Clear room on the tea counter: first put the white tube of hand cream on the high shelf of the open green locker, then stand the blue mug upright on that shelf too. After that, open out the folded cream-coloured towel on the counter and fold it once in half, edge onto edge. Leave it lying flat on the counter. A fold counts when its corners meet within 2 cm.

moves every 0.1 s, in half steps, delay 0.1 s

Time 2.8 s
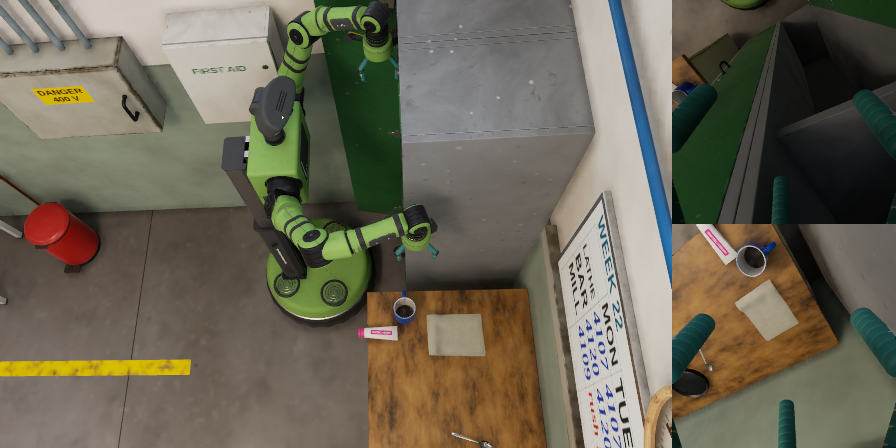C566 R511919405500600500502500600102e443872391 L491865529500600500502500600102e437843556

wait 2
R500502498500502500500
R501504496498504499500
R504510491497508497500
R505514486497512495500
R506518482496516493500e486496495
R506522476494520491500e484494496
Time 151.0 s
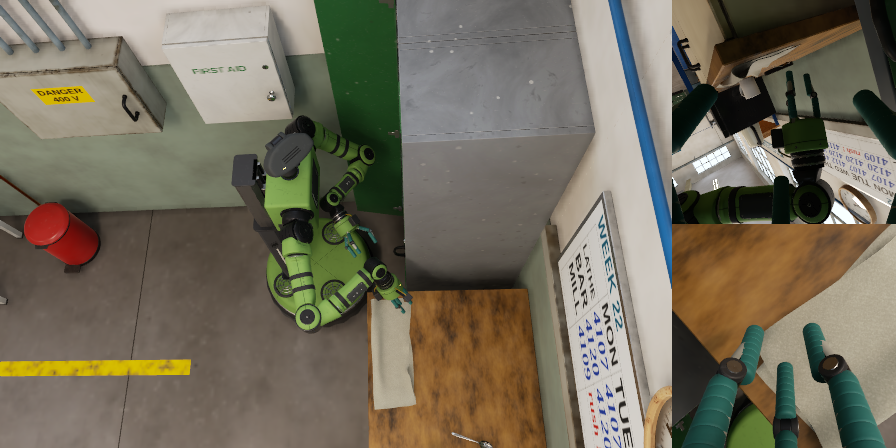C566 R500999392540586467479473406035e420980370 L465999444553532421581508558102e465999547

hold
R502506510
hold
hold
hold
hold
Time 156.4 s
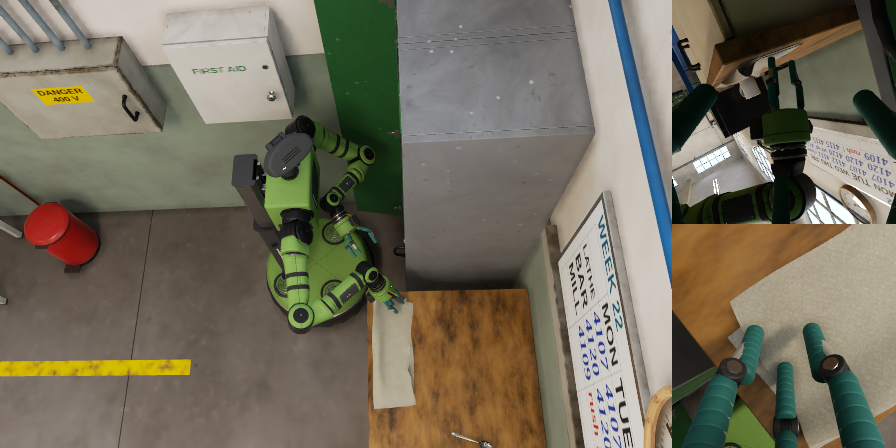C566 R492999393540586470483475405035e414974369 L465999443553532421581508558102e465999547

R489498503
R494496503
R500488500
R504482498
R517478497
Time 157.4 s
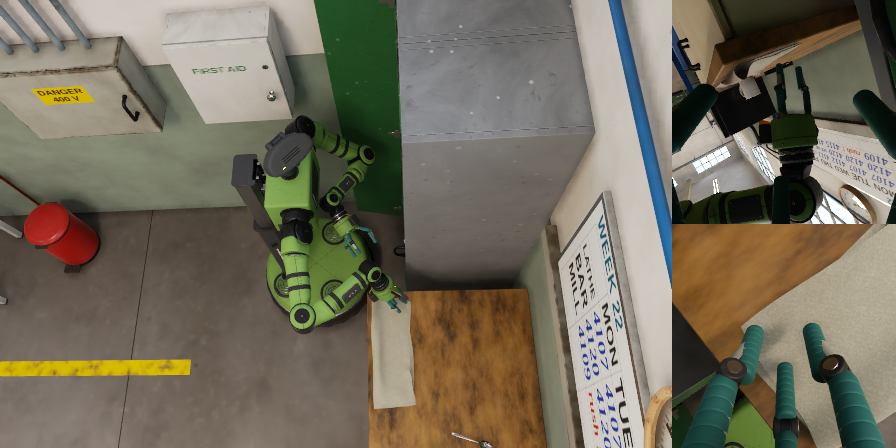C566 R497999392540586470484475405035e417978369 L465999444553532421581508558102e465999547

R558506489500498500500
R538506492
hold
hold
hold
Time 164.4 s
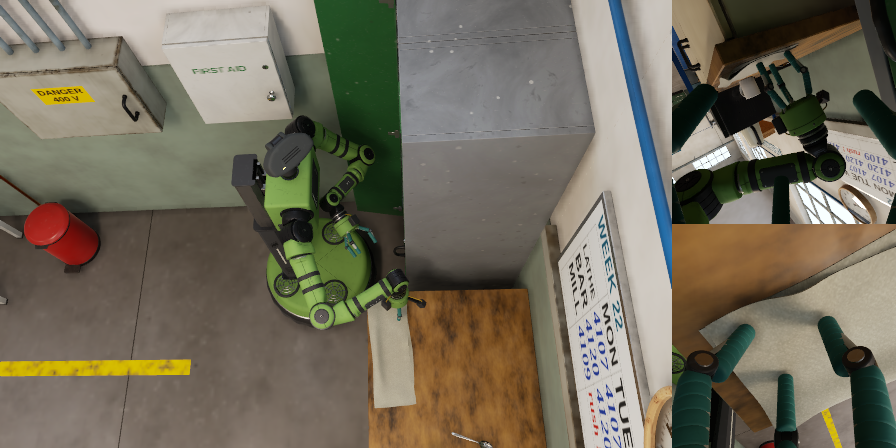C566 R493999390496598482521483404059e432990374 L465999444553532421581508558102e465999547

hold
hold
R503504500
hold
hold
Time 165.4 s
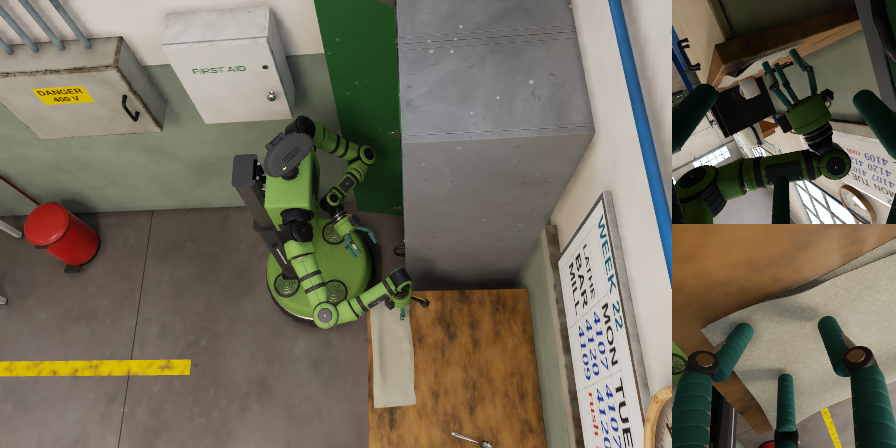C566 R495999390495598482521483404060e434990375 L465999443553532421581508558102e465999547

R498442496e503464494
R498442487497506497500
R501444476494512494506
R503446456491520489500
R505444436488528483511
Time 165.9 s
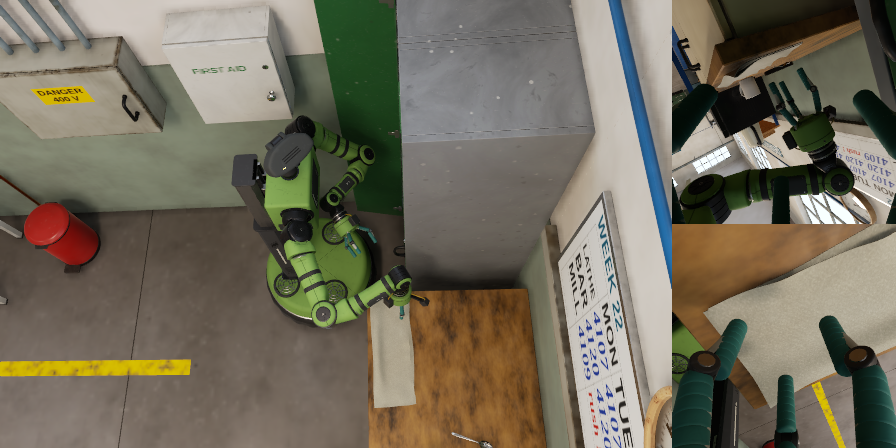C566 R495999388496598480517481403066e434984374 L465999444553532421581508558102e465999547

R506444421487534479500
R508444411484538476504
R507444408484540476500
R509444406482542475505
R507448405481542476500
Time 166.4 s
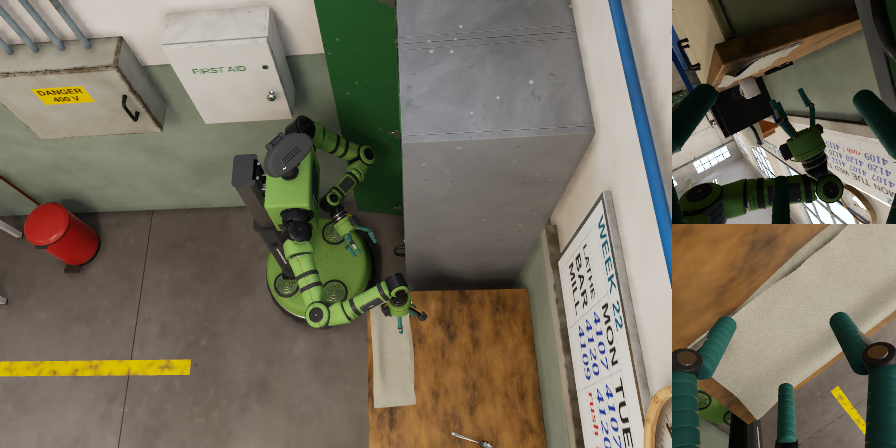C566 R497999373504596471491472405079e430980372 L465999443553532421581508558102e465999547

R507452405481542476504
R507458405481542476500
R507462405482542475505
R506466406482542475500
R505468405482540475504
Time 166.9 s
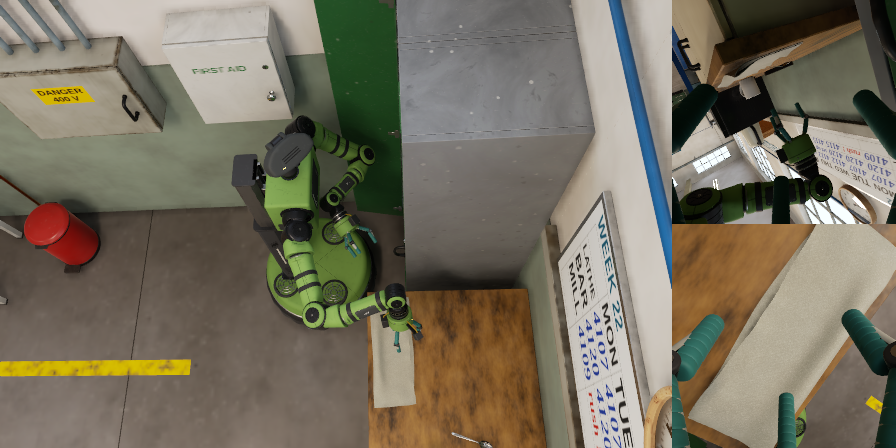C566 R498999355509591459460465415092e428978371 L465999444553532421581508558102e465999547

R505470405481540474500
R505470405480540475504
R507472408481540476500
R508472414482538478500
R505476428485532481500
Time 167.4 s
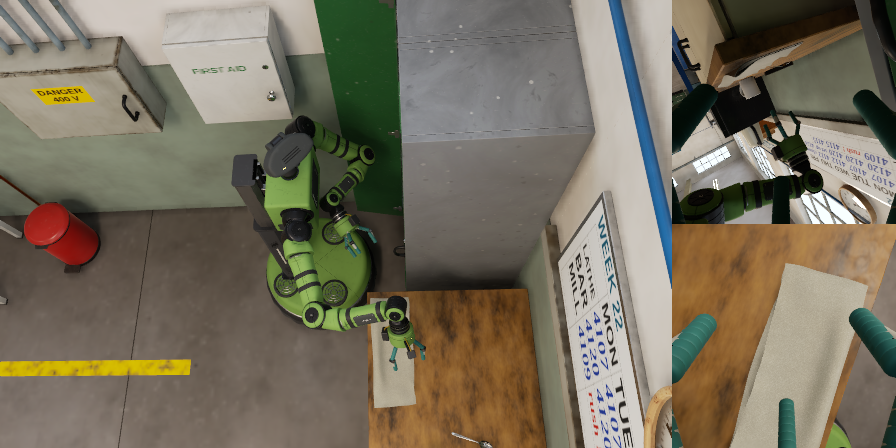C566 R499999336510583446434465434100e428977371 L465999444553532421581508558102e465999547

R503482445488524486500
R501490467493516490500
R500494483
hold
hold
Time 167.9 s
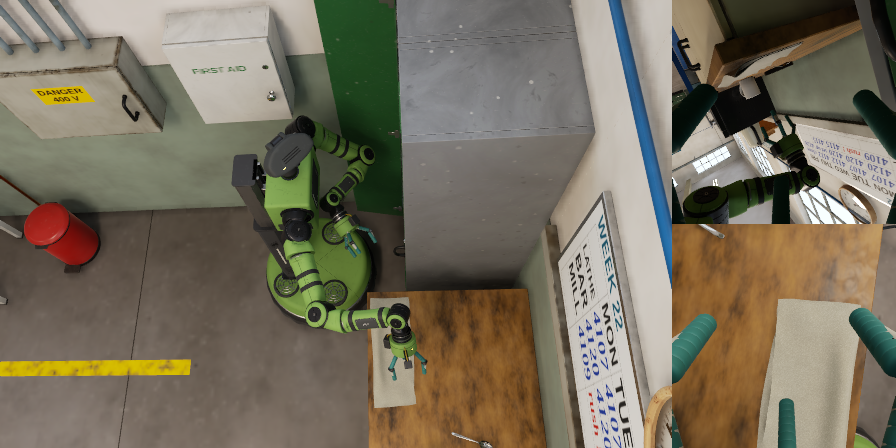C566 R500997328509579440423468446100e431978372 L465999443553532421581508558102e465999547

hold
hold
hold
hold
hold
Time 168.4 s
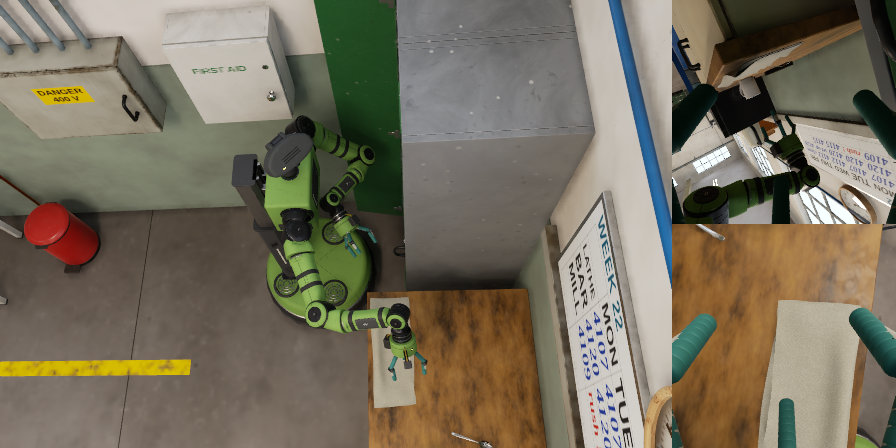C566 R500997328509579440422468446100e430978372 L465999443553532421581508558102e465999547

hold
hold
hold
hold
hold
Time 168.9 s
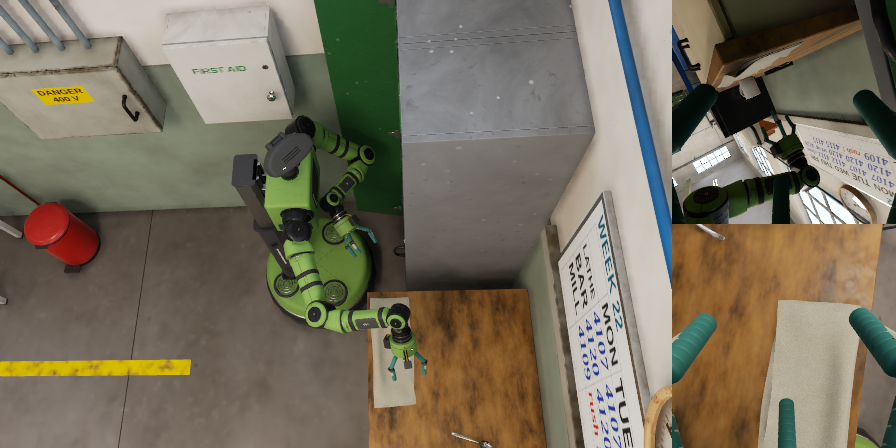C566 R500997328509579440422468446100e430978372 L465999443553532421581508558102e465999547

done
